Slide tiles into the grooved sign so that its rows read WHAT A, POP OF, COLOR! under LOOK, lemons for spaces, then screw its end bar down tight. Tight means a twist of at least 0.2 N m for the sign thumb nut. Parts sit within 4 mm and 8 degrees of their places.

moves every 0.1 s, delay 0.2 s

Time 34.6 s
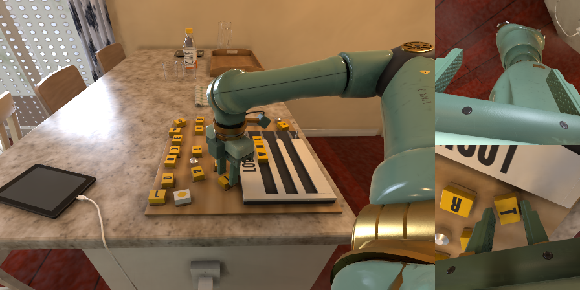C536 R506593347500600500560500420034e577526340 L426523237500600500571500570110e394496178 E455536

hold
hold
hold
R501498499
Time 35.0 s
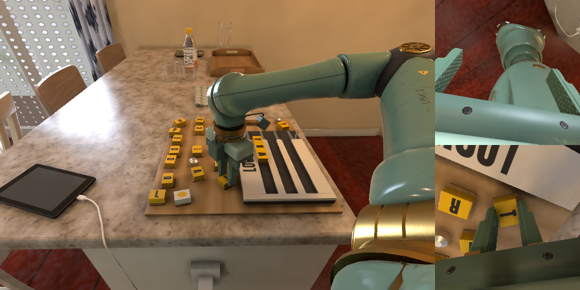C536 R506594347500600500560500420026e577526340 L426523237500600500571500570110e394496178 E455536

R501494499
R501488501500502500500
R504478507500509500500
R507470514500518500500
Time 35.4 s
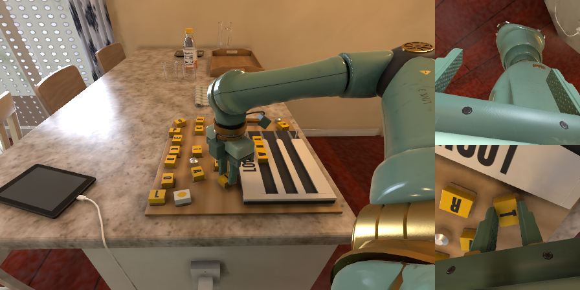C536 R506591347500600500559500419026e577525339 L426523237500600500571500570110e394496178 E455536

R512475524499531500500e506498496
R516484534499541499500e506501497
R519494539500547499500e506501497
R520498541500551499500e504501498
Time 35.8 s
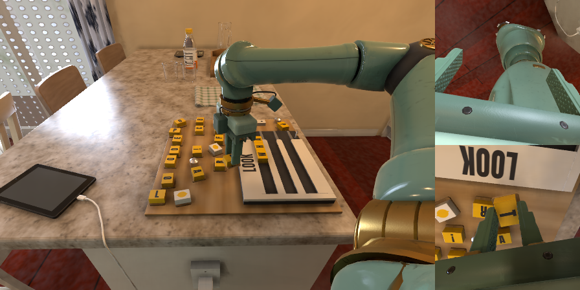C536 R511581357500600499519499402026e580524338 L426523237500600500571500570110e394496178 E455536

R520500541500551499500e501499499
R520500541501551499500e499498500
R520500542501552499500
R520500541500551500500
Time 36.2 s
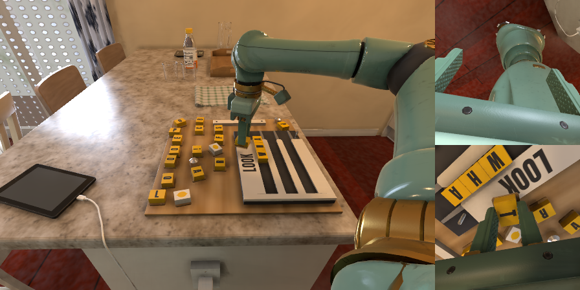C536 R519581373500600499453499412026e581524337 L426523237500600500571500570110e394496178 E455536

R519501540500549500500
R517504537501546499500
R513509528501536499500
R509513519501524500500e492504505
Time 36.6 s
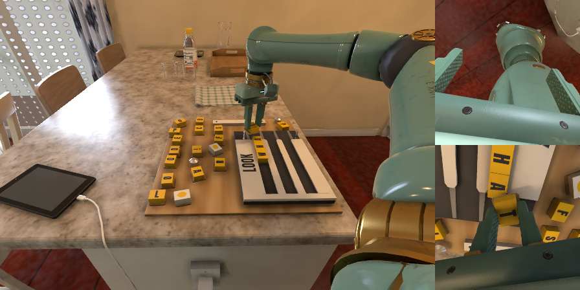C536 R527581390499600499405499468026e578521338 L426523237500600500571500570110e394496178 E455536

R505512510501512500500
R502508504501504500500
R501504501
hold
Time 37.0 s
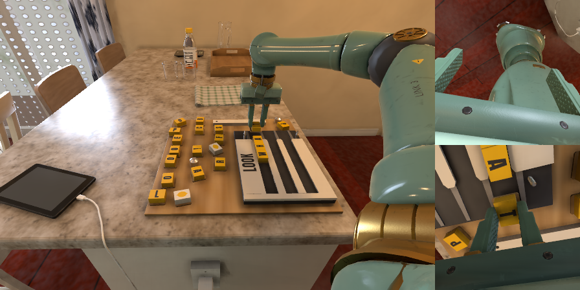C536 R531586398500600500400500499026e574521340 L426523237500600500571500570110e394496178 E455536

R500500499
hold
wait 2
R500501501498500500500
R500503502497500500500
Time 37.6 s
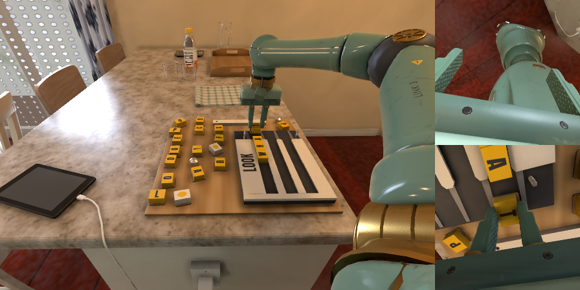C536 R531586398500600500400500499026e574521340 L426523237500600500571500570110e394496178 E455536

R499506503496500500500
R500508503495500500500
R500507502
R500504500
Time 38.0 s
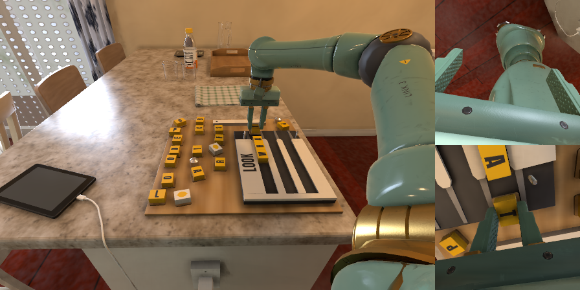C536 R531589399500600495400500499026e571521341 L426523237500600500571500570110e394496178 E455536

R500503497502500500500
R500503494503500500500
R501503489503500500500
R501504484503500500500
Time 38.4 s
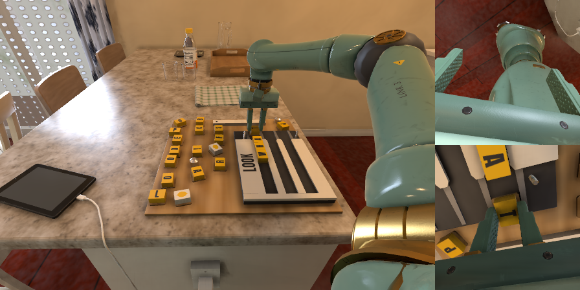C536 R530590399500600496400500499026e569522342 L426523237500600500571500570110e394496178 E455536

R501503479502500501500
R501503476
R501502477
R501501479
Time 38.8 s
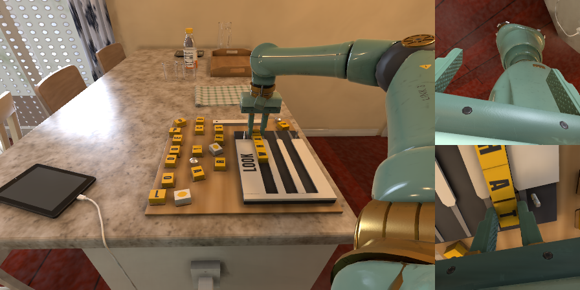C536 R531590391500600501400500499026e580524338 L426523237500600500571500570110e394496178 E455536

R501501485
R501500491
hold
R500500498
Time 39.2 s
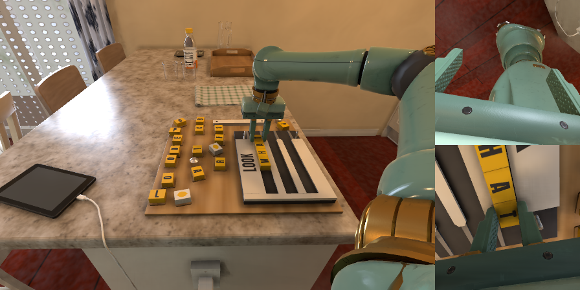C536 R531590384499600500400499499026e584526336 L426523237500600500571500570110e394496178 E455536

hold
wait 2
R501500500500500499515
R501500500500500499508
hold
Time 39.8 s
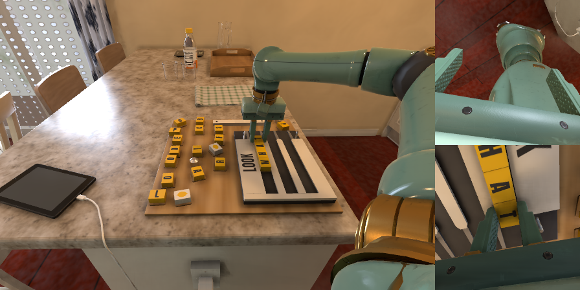C536 R531590384500600500400500499026e584526336 L426523237500600500571500570110e394496178 E455536

R500500499
R500499499
R500494500
R500488499
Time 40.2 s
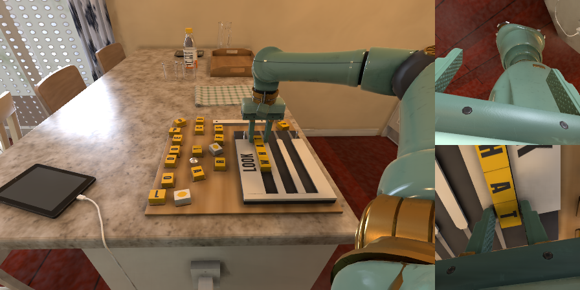C536 R531591384501600500400501499034e584526336 L426523237500600500571500570110e394496178 E455536

R497483496500497500500
R492482491500491500500
R480488480500479500500e497496501
R468495468500468500500e492496504
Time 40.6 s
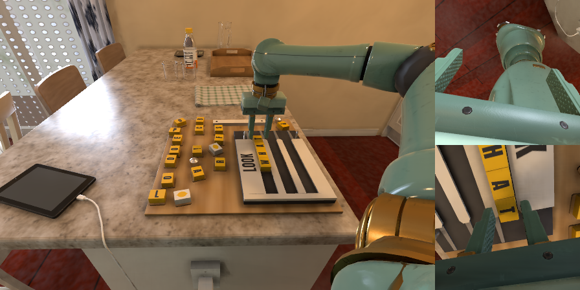C536 R530585383500600500400500495034e584525335 L426523237500600500571500570110e394496178 E455536

R459499459500459500500
R455500454500454500500
R453500452499452501500
R453499452499452501500e468485509
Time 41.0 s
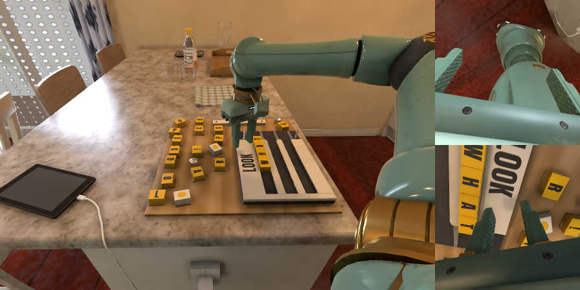C536 R512583366501600501421501439034e578520338 L426523237500600500571500570110e394496178 E455536

R453500452499451501500e462488510
R453502452499452501500e459489509
R457505456499457501500e458493508
R463509462500462501500
